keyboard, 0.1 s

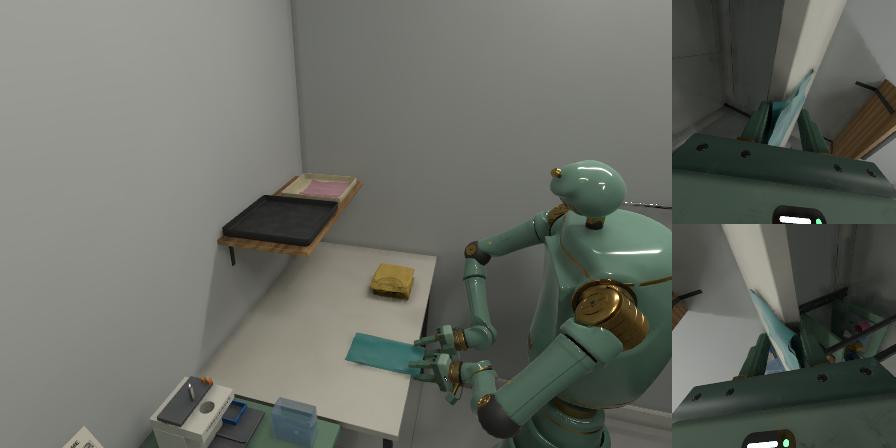R 252 1002 1090, -93 34 11, 33 94 -10, 42. L 220 1002 993, -83 34 44, -33 -94 10, 42. Base. Camera 1010, -1 43 90, 100 3 0

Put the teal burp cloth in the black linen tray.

R> d1 r1 s1 x3 L> d1 r1 x3
